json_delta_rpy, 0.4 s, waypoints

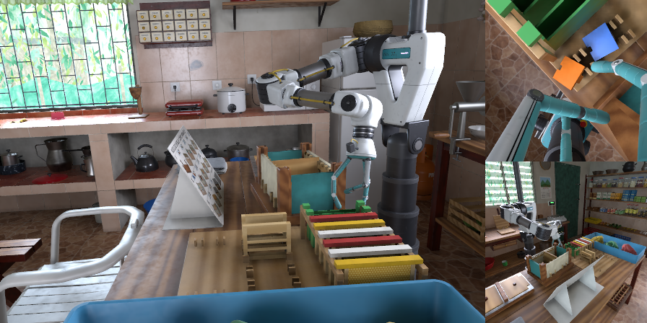R 317 143 75, 23 19 -96, -2 -98 -20, 83, tips 0 53 154, 40 23 199, -38 22 199. Base. Camera 986 940 496, -36 -90 -26, -92 38 -4

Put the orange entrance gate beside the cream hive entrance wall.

{"arm": {"position": {"x": 10.9, "y": 11.7, "z": -37.5}, "rotation": {"roll": -0.7, "pitch": -0.4, "yaw": 0.5}, "thumb": {"thumb_x": 0.0, "thumb_y": 0.1, "thumb_z": -0.1}, "index": {"index_x": 0.4, "index_y": 0.4, "index_z": -0.1}, "middle": {"middle_x": -0.3, "middle_y": 0.1, "middle_z": 0.0}}, "base": {"forward": 0.0, "left": -0.2, "turn_left": 0.0}}
